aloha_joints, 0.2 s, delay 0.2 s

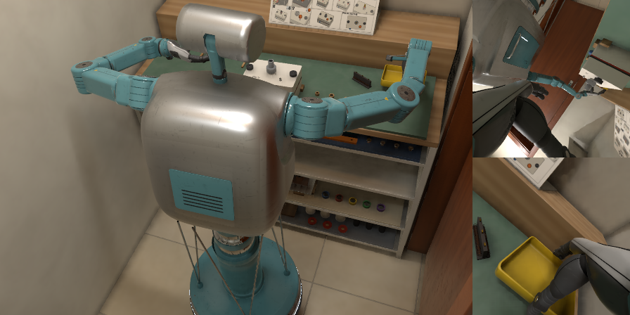R joints 73 49 -54 52 70 -54 0, 665 -473 868, 0 5 -100, 100 -5 0, 96, tips 15 -12 123, 21 105 125, 4 101 126. L joints 62 73 -65 98 -1 65 -27, 486 221 1049, 62 -75 21, 75 65 12, 96, tips 15 22 118, 21 -116 118, 4 -117 120. Torso joints 254. Base. Camera -766 -414 1984, 60 28 -74, 32 -94 -10
[1.081, 1.271, -1.142, 1.704, -0.022, 1.143, -0.471, 1.00, 0.015, 0.022, 0.118, 0.021, -0.116, 0.118, 0.004, -0.117, 0.120, 1.277, 0.852, -0.944, 0.902, 1.222, -0.936, -0.002, 1.00, 0.015, -0.012, 0.123, 0.021, 0.105, 0.125, 0.004, 0.101, 0.126, 0.254, 0.000, 0.000, 0.000]

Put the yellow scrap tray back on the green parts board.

[1.081, 1.271, -1.142, 1.704, -0.021, 1.143, -0.471, 1.00, 0.015, 0.022, 0.118, 0.021, -0.117, 0.118, 0.004, -0.117, 0.119, 1.278, 0.839, -0.946, 0.878, 1.221, -0.929, -0.018, 0.88, 0.016, 0.022, 0.128, 0.019, 0.089, 0.129, 0.004, 0.088, 0.125, 0.254, 0.000, 0.000, 0.000]
